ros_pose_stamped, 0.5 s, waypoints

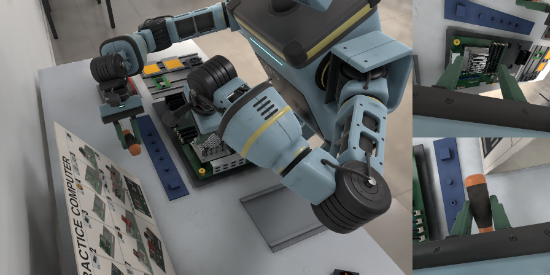R 578 -5 85, -3 47 -88, 100 5 0, 29. L 440 143 204, 1 -46 -89, 1 -89 46, 58. Base. Camera 659 735 732, -29 -69 -66, -92 40 -2
right_pose: {position: {x: 0.5780, y: -0.0049, z: 0.0853}, orientation: {x: -0.667, y: -0.704, z: -0.168, w: 0.177}}
right_gripper: {position: 0.0291}
left_pose: {position: {x: 0.4405, y: 0.1433, z: 0.2044}, orientation: {x: 0.972, y: 0.004, z: 0.003, w: 0.236}}
left_gripper: {position: 0.0578}
base: {forward: 0.0000, left: 0.0000, turn_left: 0.000}

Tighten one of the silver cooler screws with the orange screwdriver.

right_pose: {position: {x: 0.5523, y: -0.0054, z: 0.1197}, orientation: {x: -0.660, y: -0.696, z: -0.194, w: 0.205}}
right_gripper: {position: 0.0004}
left_pose: {position: {x: 0.4418, y: 0.1282, z: 0.2087}, orientation: {x: 0.959, y: 0.004, z: 0.003, w: 0.283}}
base: {forward: -0.0002, left: 0.0000, turn_left: 0.000}
